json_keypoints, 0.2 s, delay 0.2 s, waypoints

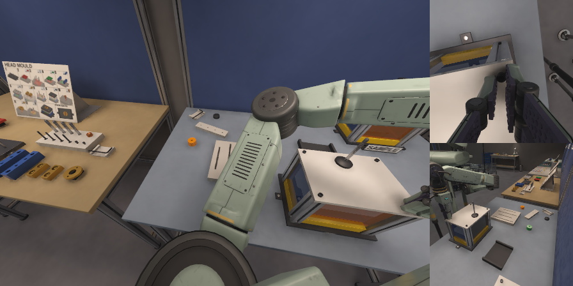R 239 -482 186, 0 0 -100, -79 61 0, 9. Base. Camera 235 -21 500, 69 -19 -70, -27 -96 0
{"arm": {"points": [238.8, -481.9, 305.6, 250.6, -490.7, 185.7, 227.8, -473.2, 185.6]}, "base": [0.0, 0.0, 0.000]}

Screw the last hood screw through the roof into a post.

{"arm": {"points": [240.0, -486.2, 305.5, 239.4, -497.2, 185.6, 239.9, -476.9, 185.5]}, "base": [-0.5, -0.4, -0.001]}
